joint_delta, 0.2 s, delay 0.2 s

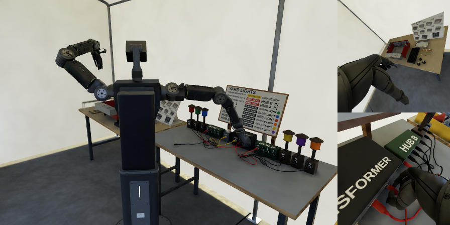R joints 144 91 147 59 -81 23 -56, 175 -767 857, 42 -2 -91, -69 -66 -30, 5, tips 15 26 91, 15 49 92, 5 38 53, -9 36 47, -19 35 43. L joints -9 131 35 98 116 -70 30, 480 304 1407, 0 0 -100, -100 0 0, 81, tips 13 10 103, 18 -89 104, 3 -90 105, -11 -90 102, -24 -88 86. Torso joints 835. Base. Camera -1325 -78 1570, 96 -8 -28, -8 -100 0

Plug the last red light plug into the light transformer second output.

R469464474559417468687506t500497500i499504500m500500500r500499501l500499501 L501500500500500500500500 B500500500
